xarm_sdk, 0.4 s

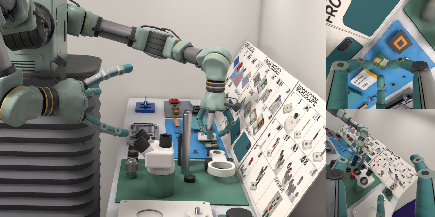R 284 -423 1029, 82 57 -7, 57 -82 3, 142, tips 0 -82 147, 71 41 147, -71 41 147. L 569 27 802, -1 0 -100, -32 -95 0, 33, tips 0 25 133, 22 -13 132, -21 -12 133. Base. Camera 348 -1605 1313, 4 97 -25, 100 -3 3
right.set_servo_cartesian([284.3, -423.3, 1028.6, 158.4, -85.7, 56.3])
right.set_gripper_position(850)
right.move_thumb(0.0, -81.8, 146.7)
right.move_index(70.7, 40.7, 146.7)
right.move_middle(-70.7, 40.7, 146.7)
left.set_servo_cartesian([568.7, 26.6, 802.1, 179.9, 0.3, -18.8])
left.set_gripper_position(198)
left.move_thumb(0.0, 24.6, 132.7)
left.move_index(21.5, -12.6, 132.2)
left.move_middle(-20.9, -12.1, 132.7)
base.move(0.0, 0.0, 0.0)

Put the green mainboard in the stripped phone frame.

right.set_servo_cartesian([284.2, -423.2, 1028.7, 157.9, -85.6, 56.8])
left.set_servo_cartesian([569.6, 24.6, 791.8, 180.0, 0.2, -18.8])
left.set_gripper_position(203)
left.move_thumb(0.0, 24.9, 132.6)
left.move_index(21.1, -12.5, 132.5)
left.move_middle(-21.7, -12.5, 132.5)
